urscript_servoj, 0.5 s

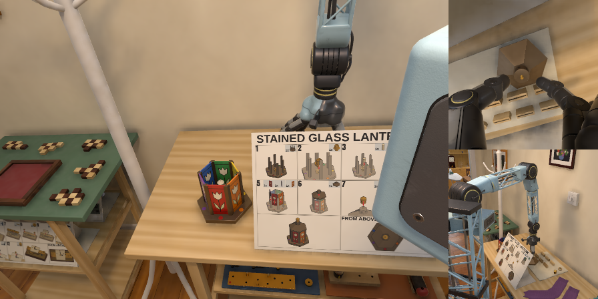R joints 28 74 -1 98 20 6 -68, 602 -302 108, 3 1 -100, 94 35 3, 43, tips 0 -34 176, 30 125 156, 0 32 178, -30 124 157. Torso joints 887. Camera 143 308 680, 69 -42 -60, -59 -79 -13
servoj([0.4902, 1.2971, -0.0197, 1.7062, 0.3466, 0.1097, -1.1929])
rq_move(182)
set_thumb([0.000, -0.034, 0.176])
set_index([0.030, 0.125, 0.156])
set_middle([0.000, 0.032, 0.178])
set_ring([-0.030, 0.124, 0.157])
set_torso([0.887])

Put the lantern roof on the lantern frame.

servoj([0.4975, 1.3654, -0.0158, 1.6448, 0.3379, 0.1023, -1.1891])
rq_move(200)
set_thumb([0.000, -0.029, 0.176])
set_index([0.030, 0.126, 0.156])
set_middle([0.000, 0.026, 0.178])
